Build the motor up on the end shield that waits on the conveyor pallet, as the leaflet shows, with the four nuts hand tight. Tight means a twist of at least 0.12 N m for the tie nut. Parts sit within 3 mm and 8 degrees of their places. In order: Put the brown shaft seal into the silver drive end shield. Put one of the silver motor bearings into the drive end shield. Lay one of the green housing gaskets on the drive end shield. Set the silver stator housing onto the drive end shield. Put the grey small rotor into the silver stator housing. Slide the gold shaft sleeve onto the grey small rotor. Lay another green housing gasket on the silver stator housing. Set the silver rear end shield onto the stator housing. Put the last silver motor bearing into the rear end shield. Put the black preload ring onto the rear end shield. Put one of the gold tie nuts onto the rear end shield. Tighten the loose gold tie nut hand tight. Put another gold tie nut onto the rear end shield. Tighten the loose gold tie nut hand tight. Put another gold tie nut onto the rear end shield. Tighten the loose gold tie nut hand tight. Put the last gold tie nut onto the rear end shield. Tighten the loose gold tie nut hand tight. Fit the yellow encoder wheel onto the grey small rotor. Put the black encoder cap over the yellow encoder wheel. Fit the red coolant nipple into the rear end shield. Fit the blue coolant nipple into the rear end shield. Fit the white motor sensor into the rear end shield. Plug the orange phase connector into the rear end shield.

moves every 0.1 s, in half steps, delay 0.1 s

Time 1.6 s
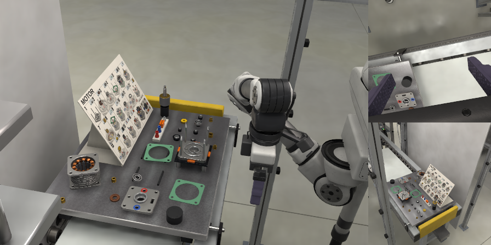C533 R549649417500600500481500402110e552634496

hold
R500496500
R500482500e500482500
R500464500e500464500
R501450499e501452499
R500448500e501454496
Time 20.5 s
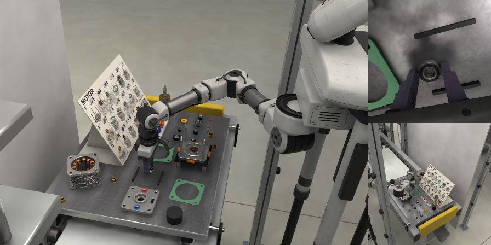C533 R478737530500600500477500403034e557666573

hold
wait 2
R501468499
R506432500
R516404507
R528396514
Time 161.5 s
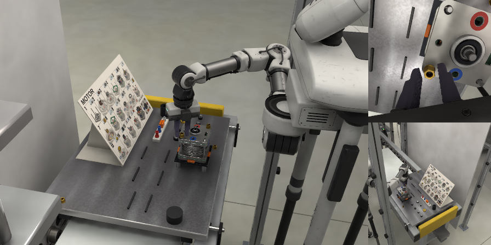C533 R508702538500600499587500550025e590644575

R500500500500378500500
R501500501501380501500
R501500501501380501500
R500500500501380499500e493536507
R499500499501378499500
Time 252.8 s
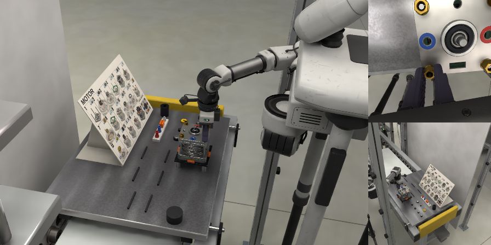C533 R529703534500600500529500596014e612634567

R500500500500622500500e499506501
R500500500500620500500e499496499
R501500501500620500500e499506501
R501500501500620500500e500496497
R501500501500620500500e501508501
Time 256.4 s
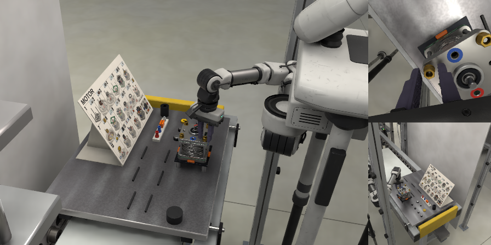C533 R529702534500600501405500533025e609657573

R500500500500378500500e501496499
R501500501500380500500e501500499
R500500500500380500500e501496499
R499500501500380500500
R499500499500378500500e494502500
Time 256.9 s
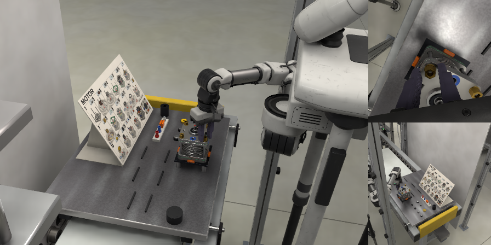C533 R528702534500600501427500431025e609657573

R499500499500386500500e501490499
R501500501501428499500
R500500500500472500500
R500500500
hold
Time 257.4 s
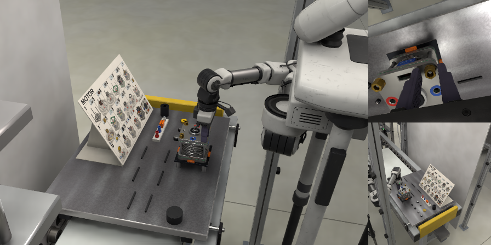C533 R528703534499600500474500403025e609656573

R500500500500500500475
hold
hold
hold
hold
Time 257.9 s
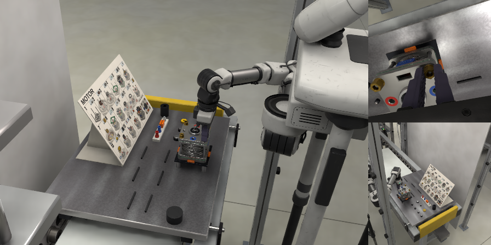C533 R528703534499600500474500403014e609656573

hold
R501500501501510499500
R501500501500550500500
R501502501500592500500
R501502501500616500500
R501502501500622500500
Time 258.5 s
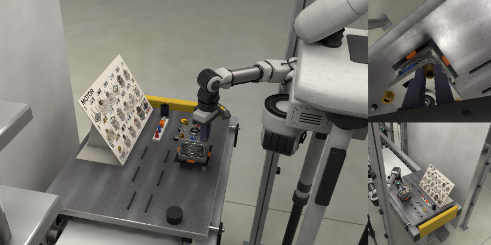C533 R528703534499600500427500431014e610651572

R501502501500622500500e506448486
R501502501500622500500
R501502501500622500500
R501502501500622500500
R501502501500622500500
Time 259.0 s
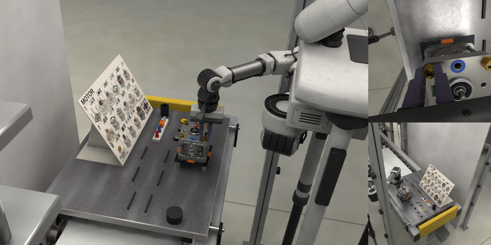C533 R528703534500600501406500533014e612638569

R501502501500622500500e503470489
R500500500500622500500e500486494
R500500500500622500500e499502501
R500500500500620500500e499500501
R500500500500620500500e500504503
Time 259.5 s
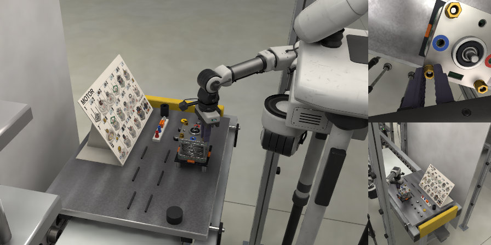C533 R529703534500600500486500599014e612634567

R500500500500622500500e503498500
R500500500500622500500e501504501
R501500501500620500500e501500499
R501500501500620500500e503494497
R500502503500622500500e500498500
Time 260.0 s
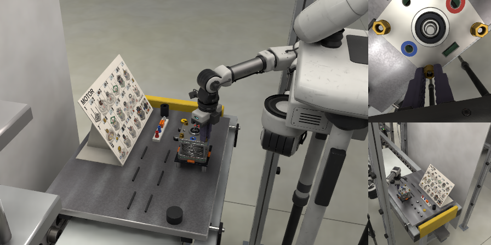C533 R529703534500600500574500567014e612635567

R500502503500622500500e500498500
R500502503500622500500e501504501
R500502503500622500500
R500502503500620500500e501472487
R500500503500612500500e500494497
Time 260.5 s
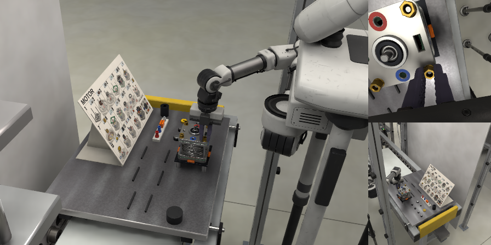C533 R528703534500600500589500454014e612631566

R500500503501572499500
R500500503501530499500e499506504
hold
hold
R500500503500498500515
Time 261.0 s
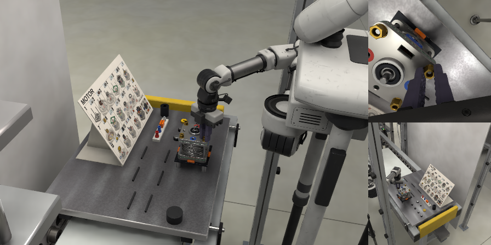C533 R528703534500600500569500428014e612633567

R500500503500498500511
hold
hold
hold
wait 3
R500500500500492500500
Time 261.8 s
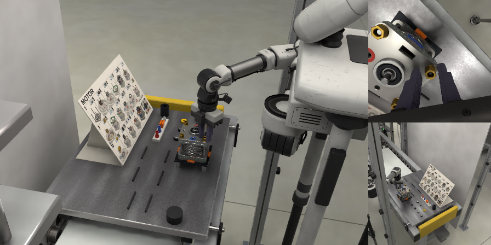C533 R528703534500600500570500428025e612633567

R500500500500452500500
R500500500500408500500
R500502500500384500500
R500502500501380501500
R501500499500378500500
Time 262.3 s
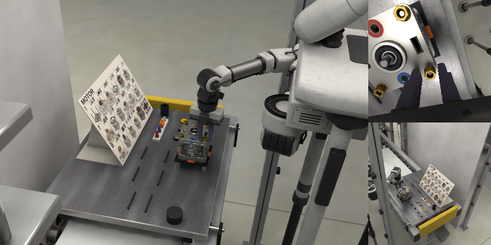C533 R529703534500600500597500475025e612639569

R501500499500378500500e492552514
R500502500500380500500
R500502500500380500500
R500500500500378500500
R500500500500378500500
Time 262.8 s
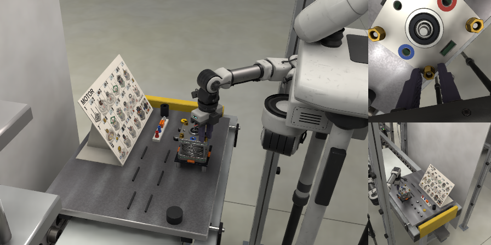C533 R529703534500600500558500581025e610653573

R500500500500380500500
R499500499500380500500e496504501
R499500499500380500500
R500500500500380500500e499506501
R500500500500380500500e503496500
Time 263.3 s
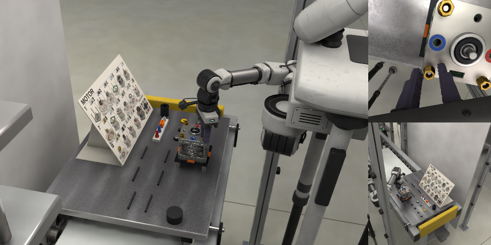C533 R529703534500600500455500589025e609658573

R501500501500378500500
R501500501500378500500e501498499
R500500500500380500500e501492499
R500500500500380500500
R500500500500378500500e501494499
